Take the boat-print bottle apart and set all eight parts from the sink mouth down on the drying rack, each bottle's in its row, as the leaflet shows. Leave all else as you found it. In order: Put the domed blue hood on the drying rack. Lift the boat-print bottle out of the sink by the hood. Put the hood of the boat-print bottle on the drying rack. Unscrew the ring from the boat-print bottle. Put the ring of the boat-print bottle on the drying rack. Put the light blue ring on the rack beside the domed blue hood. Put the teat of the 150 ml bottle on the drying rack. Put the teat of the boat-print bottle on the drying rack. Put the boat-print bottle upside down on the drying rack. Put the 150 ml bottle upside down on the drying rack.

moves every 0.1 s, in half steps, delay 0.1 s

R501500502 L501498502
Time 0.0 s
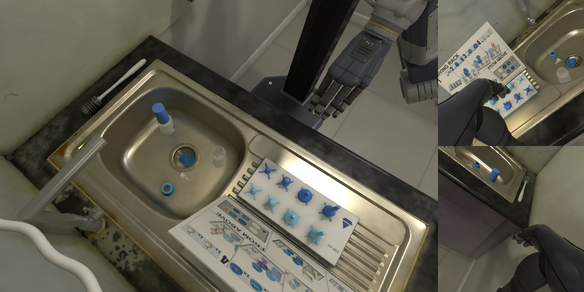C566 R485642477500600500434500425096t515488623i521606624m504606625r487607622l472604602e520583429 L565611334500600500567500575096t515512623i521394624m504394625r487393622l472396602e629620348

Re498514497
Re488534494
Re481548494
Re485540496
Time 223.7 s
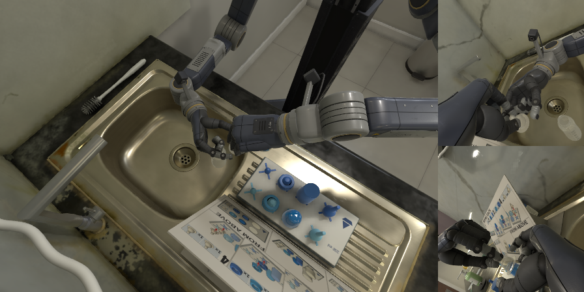C566 R510631312591493459459500409032t515514625i515579626m507543574r490540566l478539559e511645425 L513625311474596506596526489000t515464625i516445626m506455565r490458558l478458552e628593300

R487500509 L510496499
R485500510 L510496499
R489506518501498504500 L513500491500494497500
R498514528504496510500 L516512475499482493500e509478498
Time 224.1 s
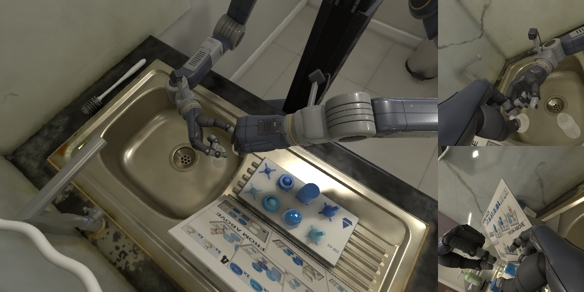C566 R506631313591493459459500409032t515514625i515579626m507543574r490540566l478539559e510645425 L515624310474596506596526489000t515464625i516445626m506455565r490458558l478458552e630594300

R505520539505496512500 L516520467499474490500
R506522540503498513500 L518522466499474490500
R506522540505498514500 L519522467499474490500
R506522540505496514500 L519522464498472489500
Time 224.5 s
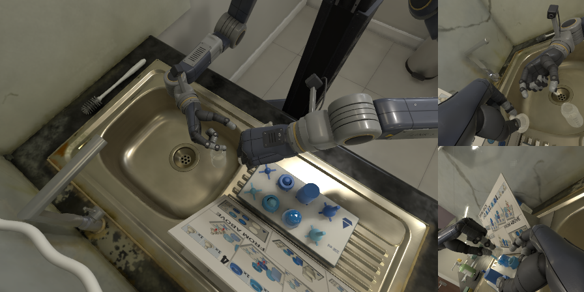C566 R506636320592502461461500408032t515514625i515579626m507543574r490540566l478539559e512647429 L519628303480598503598520505000t515464625i516445626m506455565r490458558l478458552e633589300

R511520536506496513500 L515526468499476490500
R520520528506496513500 L506528476499484493500
R528520526505496514500 L503532482498488494500e490500498
R530518524505496514500 L502530485499488496500e490498498
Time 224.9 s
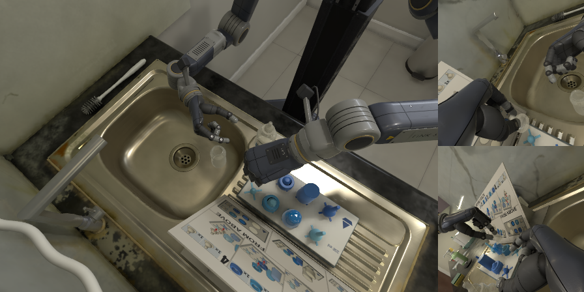C566 R508641327592512463463500407032t515514625i515579626m507543574r490540566l478539559e515649434 L522633296486599500597514520000t515464625i516445626m506455565r490458558l478458552e633588300

R528518526505496514500 L504530483499488496500
R530518524505496514500 L504530483499488496500
R526516520504496510500 L502528487499492496500
R516510512 L503524495499496499500
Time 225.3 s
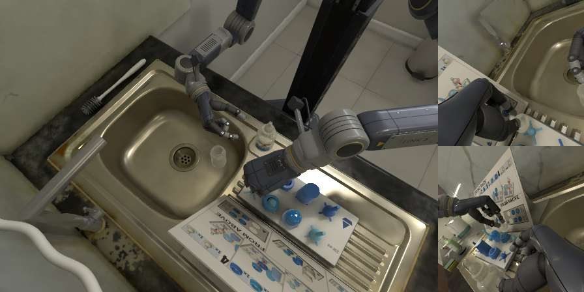C566 R514646332591523466465500406032t515514625i515579626m507543574r490540566l478539559e520651438 L523640292490599498595510529000t515464625i516445626m506455565r490458558l478458552e631589300

R508506506 L503520497
R505502503500500500500 L503518500
R504502502 L503514500
hold
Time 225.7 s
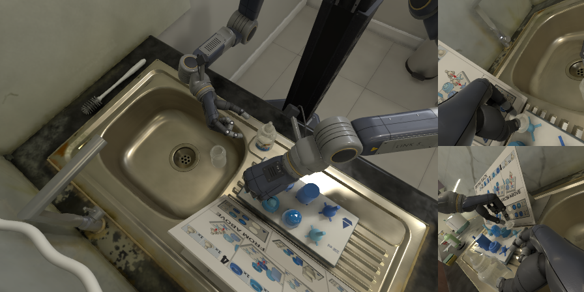C566 R517648334591526467466500406032t515514625i515579626m507543574r490540566l478539559e522652439 L523646290491600497594510531000t515464625i516445626m506455565r490458558l478458552e631592300

hold
hold
L501500504
L501506504
L500510503
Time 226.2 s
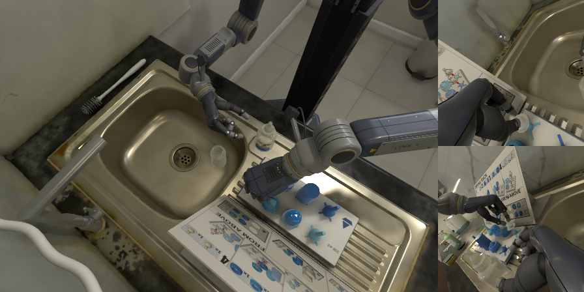C566 R517648334591526467466500406032t515514625i515579626m507543574r490540566l478539559e522652439 L524647290491600497594510531000t515464625i516445626m506455565r490458558l478458552e631592300

L500510503
L501508504
L503508503
L501508501
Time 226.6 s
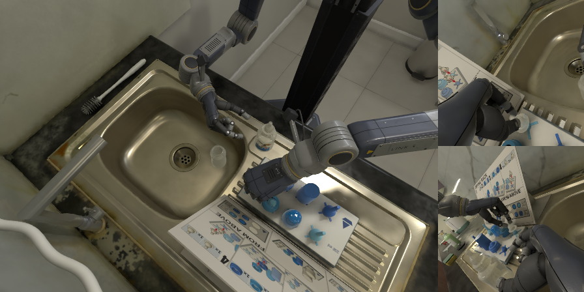C566 R517648334591526467466500406032t515514625i515579626m507543574r490540566l478539559e522652439 L523649290491600497594510531000t515464625i516445626m506455565r490458558l478458552e631594300

L501508501
L501506501
L501506501
L500506503
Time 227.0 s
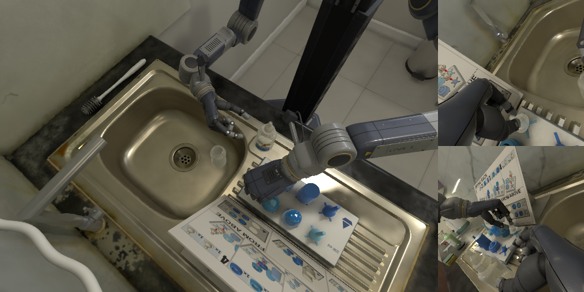C566 R517648334591526467466500406032t515514625i515579626m507543574r490540566l478539559e522652439 L524651290491600497594510531000t515464625i516445626m506455565r490458558l478458552e631595301

L500506503
L500506503t502492498i501509497r500499499e497500500
L501506501e497500500
L501506501e497500500
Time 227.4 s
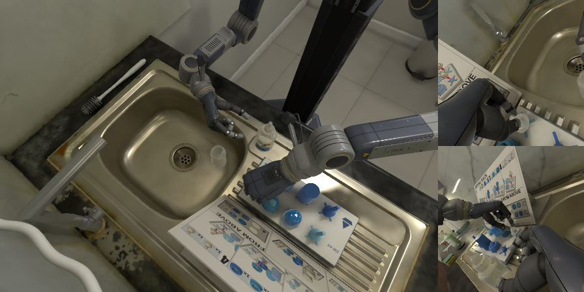C566 R517648334591526467466500406032t515514625i515579626m507543574r490540566l478539559e522652439 L524653290491600497594510531000t515464625i516445626m506455565r490458558l478458552e631596301

L503508503
L501506504
L500506503
L501498501
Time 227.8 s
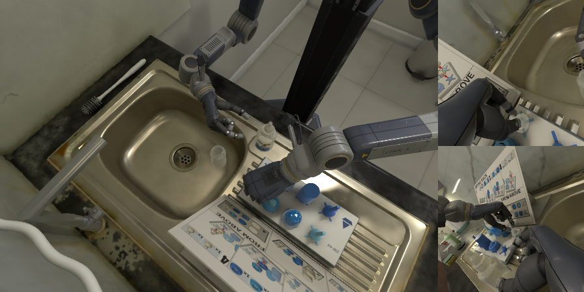C566 R517648334591526467466500406032t515514625i515579626m507543574r490540566l478539559e522652439 L524654290491600497594510531000t516464625i516445626m506455565r490458557l478458552e631596301

hold
hold
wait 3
Lt500496499i501504499
Lt500499500i500501500
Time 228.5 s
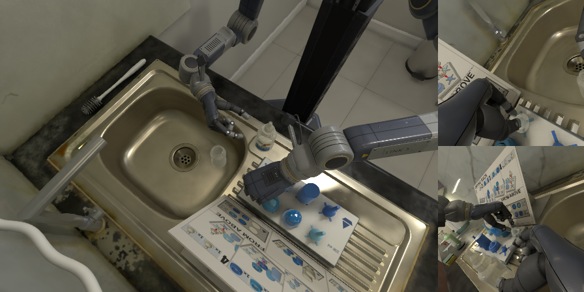C566 R517648334591526467466500406032t515514625i515579626m507543574r490540566l478539559e522652439 L524654290491600497594510531000t516464625i516445626m506455565r490458557l478458552e631596301

Lt500501500i500499500
Lt500503500i500498500
Lt500504499i499497499
Lt500506499i499491499m500500502r500501502l500501501
Lt500509499i499488499m500501505r500501504l500500503
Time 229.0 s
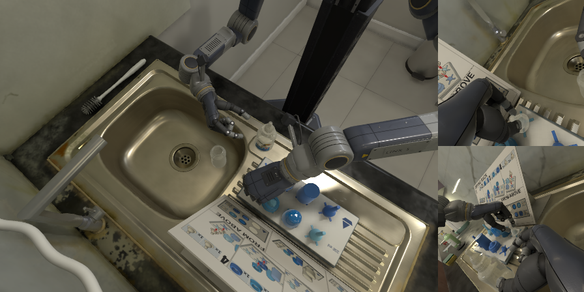C566 R517648334591526467466500406032t515514625i515579626m507543574r490540566l478539559e522652439 L524654290491600497594510531004t516468625i516443626m506455565r490458557l478458552e631596301

Lt499506500m500500504l500502505
Lm500499504l500501503
Li500499500m500500502r500500502
Lm500500502r500500502l500500502
Lm500500502r500500502
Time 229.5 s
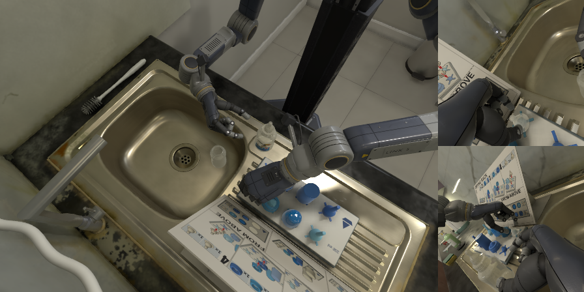C566 R517648334591526467466500406032t515514625i515579626m507543574r490540566l478539559e522652439 L524654290491600497594510531017t515475624i515431625m506456571r490459562l478460557e631596301

Lm500500502r500500502
Lr500500502l501500501
Lm500500501
Rt500499500i500501500m500500501 Lm500500501r500501501l501501501
Rt500494501i501507501m499501510r500500503l501500501 Lr500501501
Rt500485501i503516501m498508530r499499521l502497511 Lm500501501
Rt500479499i505522499m498535546r497522548l500508536
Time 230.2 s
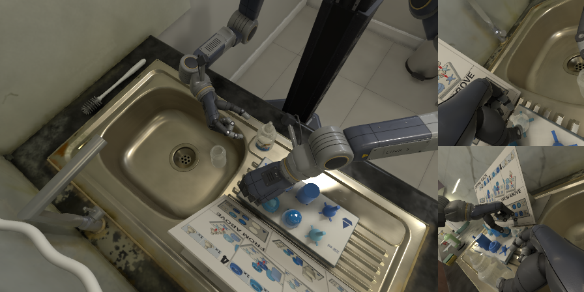C566 R517648334591526467466500406035t515513625i515582626m506543577r490540567l479539559e522652439 L524654290491600497594510531017t515475624i515431625m506456573r490460565l479461560e631596301

Rt500481497i505515498m498554537r496556550l495539547
Ri503510498m500547518r498559530l491565528
Rt500494499m500526503r500539507l494551507
Rm500514500r501519499l498526494
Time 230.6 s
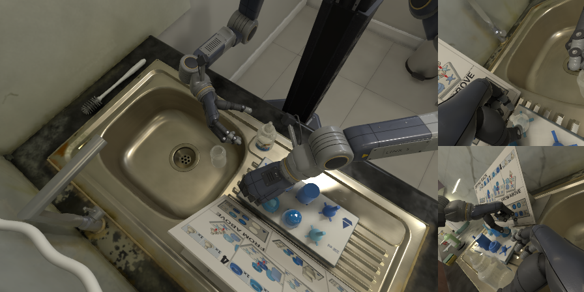C566 R517648334591526467466500406093t515490623i521603625m504593625r487587623l475575609e522652439 L524654290491600497594510531016t515475624i515432625m506457574r490460566l479461560e631596301

Rr500510499l500509496
Rl500505497
Rt500507502i500491502m500491500r500492499l500495502 L500492503
Rt500509501i500491501m500488500r500488500l500496502 L501480501
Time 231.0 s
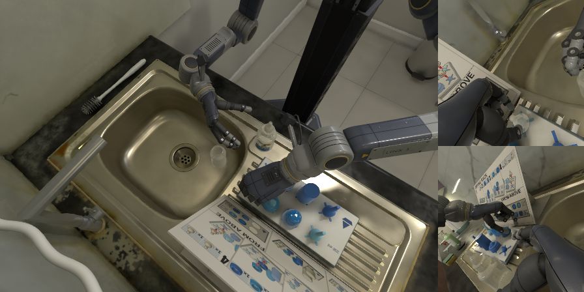C566 R517648334591526467466500406096t515488623i521606624m504606625r487606622l472601604e522652439 L524654290491600497594510531016t515475624i515432625m506457574r490460566l479461560e631596301

R504500502t500508501i500493501m500489500r500489500l500495502 L501470501
Rt500504500i500496500r500495500l499499501 L501466501
R506500500t500504500i500495500 L502462511501502499500
R507500499i500499500 L508454527502504496500
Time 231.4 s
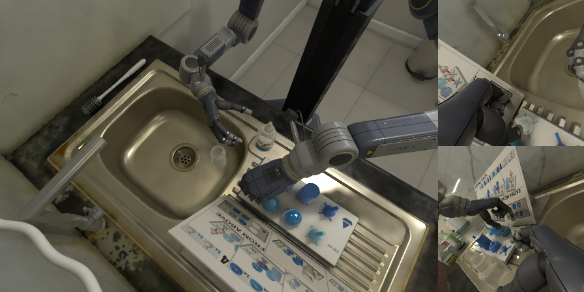C566 R518648334591526467466500406083t515497624i521597626m504594625r487594622l473593608e522652439 L524650290491600497594510531016t515475624i515432625m506457574r490460566l479461560e632593301

R510500499t500508501i500498501m500498500 L512450540502504496500e503460495
R511500501t500501500i500499500m500499500 L513448545500504494500e503458495
R511502501t500504500i500497500m500499500 L514448546502506493500
R510502499t500504500i500497500m500499500 L513446545502506493500
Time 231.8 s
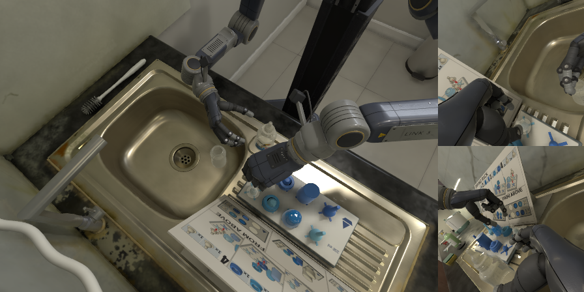C566 R519649333591526467466500406075t515503625i521593626m504592625r487593622l472594607e523652439 L526640296493600498595507529016t515475624i515432625m506457574r490460566l479461560e633586300

R509502498t500498500i500501500m500501500 L513454545502506496500
R511502498m500501500 L513470548502504496500
R514504498 L513482550e499480499
R517504498 L513484550
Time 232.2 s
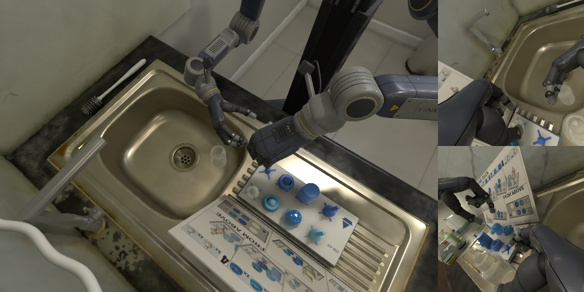C566 R522649333591526467466500406075t515502625i521592626m504592625r487593622l472594607e524653439 L529630307498600500597502525016t515475624i515432625m506457574r490460566l479461560e633580299

R517504498 L513486550501502499500
R516504497 L513486550500502497500
R514502498 L511484552500502497500
R514502498 L510484550e489480499
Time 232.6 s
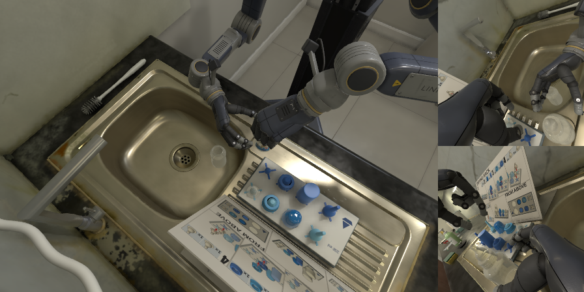C566 R525650332591526467466500406076t515501625i521592626m504592625r487593622l472594607e526652439 L532627318499600500597501524016t515475624i515432625m506457574r490460566l479461560e633577299

R516502497 L509494546501502499500
R517502498 L508510533
R517502498 L507522520
R517504495 L506524516
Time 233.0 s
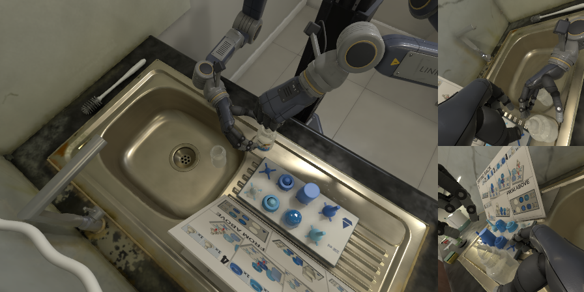C566 R528651331591526467466500406076t515501625i521592626m504592625r487593622l472594607e527653440 L533625326500600500597500523016t515475624i515432625m506457574r490460566l479461560e631575299

R517504495 L503524513
R519506497 L502524509
R520506496 L501522504
R522504494 L501520501
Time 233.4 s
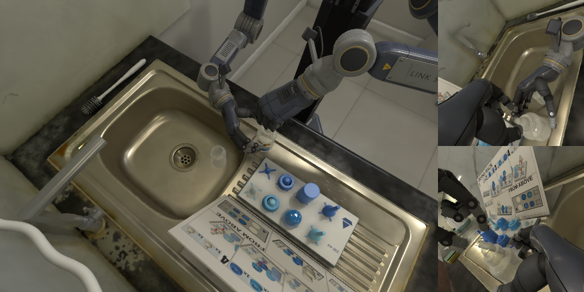C566 R532652329591526467466500406076t515501625i521592626m504592625r487593622l472594607e528653440 L534631329500600500597500523016t515475624i515432625m506457574r490460566l479461560e630578299

R517502495 L501516501
R508502501 L501508501
R503500503
hold
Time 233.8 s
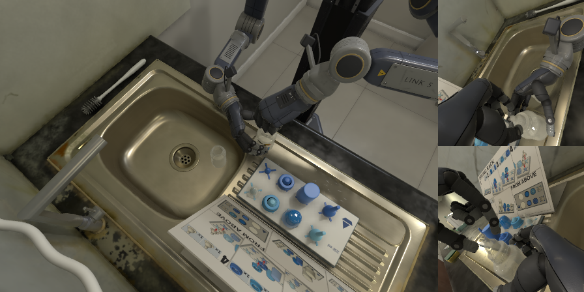C566 R535653328591526468466500406076t515501625i521592626m504592625r487593622l472594607e529653440 L534635329500600500597500523016t515475624i515432625m506457574r490460566l479461560e631581299

hold
Rt500503500i500497500m500495500r500495500l501491502
hold
Rm500495500r500495500l500492501
Rt500503500i500497500m500495500r500495500l500495500
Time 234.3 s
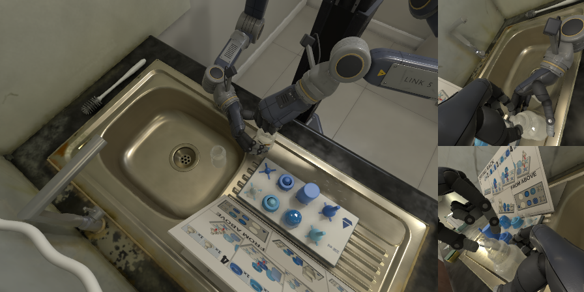C566 R535653328591526467466500406071t515503625i521590626m504589625r487589622l473587609e529653440 L534635329500600500597500523016t515475624i515432625m506457574r490460566l479461560e631581299

Rm500495500r500495500l500496500
Rt500503500i500497500m500495500r500495500l500496500
Rt500503500i500497500m500495500r500495500l500496500
Rm500495500r500495500l500496500
